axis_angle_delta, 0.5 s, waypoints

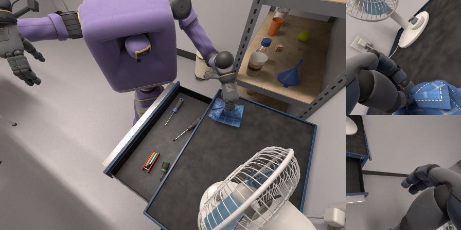R 438 -280 477, 0 0 -100, 100 0 0, 83, tips 17 -11 104, 26 92 107, 7 92 107. L 547 339 195, 22 16 -96, -97 15 -20, 0, tips 14 -35 106, 26 -43 107, 7 -43 107. Camera 903 47 772, -55 8 -83, 22 97 -6

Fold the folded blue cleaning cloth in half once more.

right position: 0.0 0.0 0.0
left position: -3.4 2.3 -2.0; rotation: -0.10 -0.95 -0.29 2.3; thumb: 0.4 -1.5 -0.6; index: 0.0 1.1 -0.6; middle: 0.0 0.7 -0.3
